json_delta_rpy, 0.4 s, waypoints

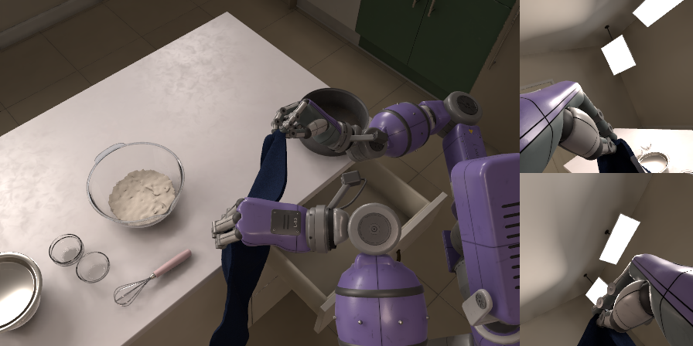R 497 -298 1317, 71 66 24, 51 -71 48, 0, tips 13 40 125, 26 46 124, 5 52 126, -10 43 55. L 579 -40 1395, 65 -17 -74, -76 -13 -63, 0, tips 13 -40 125, 20 -49 125, 3 -50 126, -12 -47 122. Camera 510 310 2047, 3 -57 -82, -100 -5 0

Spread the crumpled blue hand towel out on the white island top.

{"right": {"position": {"x": -42.1, "y": -32.0, "z": 30.8}, "rotation": {"roll": -14.5, "pitch": 2.9, "yaw": -2.8}, "thumb": {"thumb_x": 4.9, "thumb_y": 29.3, "thumb_z": -13.3}, "index": {"index_x": -6.4, "index_y": -10.4, "index_z": -4.9}, "middle": {"middle_x": 0.5, "middle_y": -15.1, "middle_z": -8.4}, "ring": {"ring_x": 0.0, "ring_y": -0.6, "ring_z": 0.1}}, "left": {"position": {"x": -9.5, "y": -20.2, "z": -1.3}, "rotation": {"roll": -2.6, "pitch": -0.1, "yaw": -10.1}, "thumb": {"thumb_x": 5.1, "thumb_y": -28.0, "thumb_z": -12.5}, "index": {"index_x": -1.1, "index_y": 16.5, "index_z": -7.5}, "middle": {"middle_x": 2.1, "middle_y": 9.1, "middle_z": -4.7}, "ring": {"ring_x": 0.0, "ring_y": -0.7, "ring_z": 0.0}}}
